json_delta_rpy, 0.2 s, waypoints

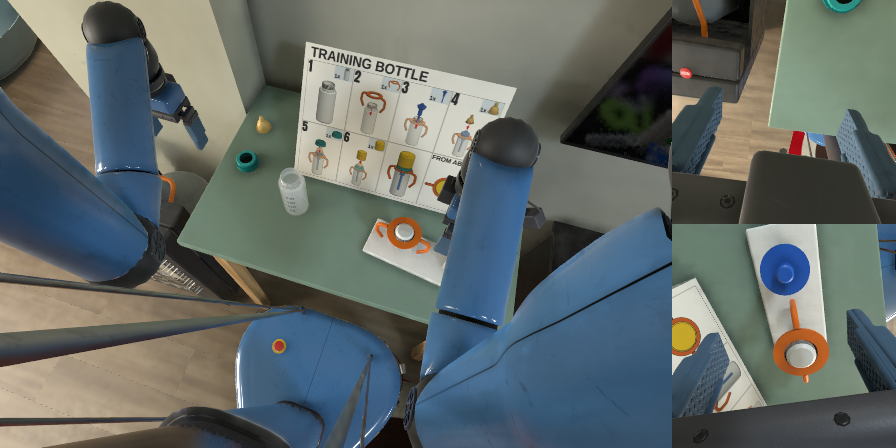R 341 -197 176, 0 0 -100, -99 13 0, 94. L 348 363 197, 0 0 -100, 0 -100 0, 94. Base. Camera 11 -91 764, 40 15 -90, 33 -94 0

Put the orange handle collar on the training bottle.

{"right": {"position": {"x": -0.9, "y": 63.2, "z": -40.0}, "rotation": {"roll": 0.1, "pitch": -0.1, "yaw": 0.0}}, "left": {"position": {"x": -0.4, "y": 0.3, "z": -0.4}, "rotation": {"roll": 0.1, "pitch": -0.1, "yaw": 0.0}}, "base": {"forward": 0.3, "left": 0.2, "turn_left": 0.0}}
